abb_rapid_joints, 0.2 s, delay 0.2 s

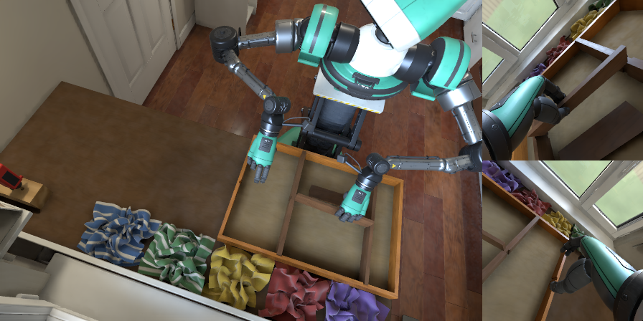R joints 69 72 -56 127 56 -75 53, 496 -239 920, 0 0 -100, 100 1 0, 70, tips 15 4 125, 23 89 125, 6 89 125, -10 41 66, -22 39 60. L joints 77 43 -87 116 30 -71 72, 509 60 803, 7 -1 -100, -98 16 -7, 3, tips 15 -35 124, 21 -54 125, 4 -53 125, -13 -49 122, -27 -49 109. Torso joints 201. Base. Camera 943 -235 1764, -47 -8 -88, -30 95 7
T_ROB_R: MoveAbsJ [68.9,72.1,-56.2,126.7,56.0,-75.0,52.7], vmax, fine, tool0;
T_ROB_R: g_MoveTo 69.8;
T_ROB_R: Set_thumb [14.7,4.2,124.5];
T_ROB_R: Set_index [23.3,89.0,125.2];
T_ROB_R: Set_middle [6.4,89.0,125.2];
T_ROB_R: Set_ring [-9.9,40.7,65.9];
T_ROB_R: Set_little [-21.5,39.4,59.6];
T_ROB_L: MoveAbsJ [76.7,42.9,-86.6,116.1,30.4,-70.6,72.0], vmax, fine, tool0;
T_ROB_L: g_MoveTo 3.1;
T_ROB_L: Set_thumb [14.8,-35.0,124.2];
T_ROB_L: Set_index [21.0,-53.7,125.4];
T_ROB_L: Set_middle [4.4,-52.5,125.2];
T_ROB_L: Set_ring [-13.4,-49.1,121.7];
T_ROB_L: Set_little [-26.8,-48.9,109.0];
Set_torso [200.6];
Set_base [0.0,0.0,0.0];

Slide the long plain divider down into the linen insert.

T_ROB_R: g_MoveTo 70.0;
T_ROB_R: Set_thumb [14.7,3.6,124.3];
T_ROB_R: Set_index [23.3,89.9,125.9];
T_ROB_R: Set_ring [-9.9,40.8,65.7];
T_ROB_R: Set_little [-21.4,39.5,59.7];
T_ROB_L: MoveAbsJ [77.1,42.6,-86.8,116.3,30.7,-71.9,71.5], vmax, fine, tool0;
T_ROB_L: g_MoveTo 0.0;
T_ROB_L: Set_thumb [12.8,-65.0,110.3];
T_ROB_L: Set_index [19.3,-34.3,115.8];
T_ROB_L: Set_middle [4.6,-48.3,123.0];
T_ROB_L: Set_ring [-11.0,-40.3,116.8];
T_ROB_L: Set_little [-26.7,-48.8,108.9];
Set_base [0.0,0.1,0.0];
